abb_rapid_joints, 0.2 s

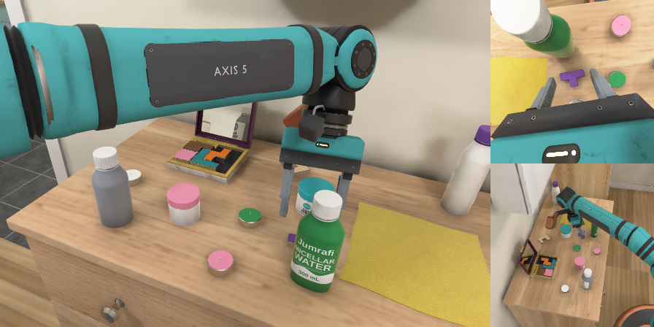R joints 41 10 84 -14 102 -43, 511 -458 65, -35 0 -93, -2 100 0, 65. Camera 92 -449 404, 82 18 -54, 25 -97 5
MoveAbsJ [40.8,9.8,83.9,-13.9,101.6,-43.1], vmax, fine, tool0;
g_MoveTo 65.4;

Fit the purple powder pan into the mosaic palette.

MoveAbsJ [41.1,10.0,84.7,-14.9,101.1,-43.4], vmax, fine, tool0;
